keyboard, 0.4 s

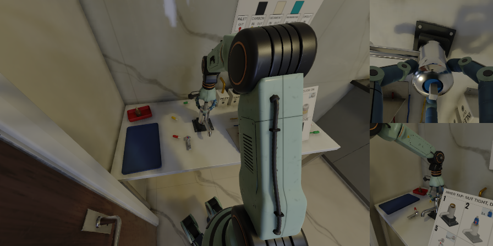R 111 498 550, 0 100 1, 16 -1 99, 49, tips 0 -30 145, 28 17 146, -29 17 146. Base. Camera 632, 0 74 67, 100 0 0

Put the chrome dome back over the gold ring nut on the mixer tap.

> r6 x19 thumb 0 -29 15 index 40 21 26 middle -39 24 27
